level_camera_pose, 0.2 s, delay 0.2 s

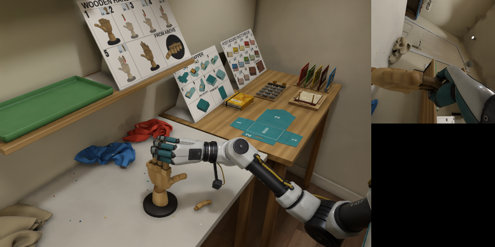R -83 543 773, -85 10 52, -52 -33 -79, 10, tips 15 36 123, 20 61 125, 4 62 125, -12 59 122, -28 61 109. Base. Camera 761, 0 50 87, 100 0 0
R479636443415510552448467421010t500500500i500500500m500500500r500500500l500500500 B500500500

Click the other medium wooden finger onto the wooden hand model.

R479638443415510552448467421000t503521491i501485494m500494497r500498500
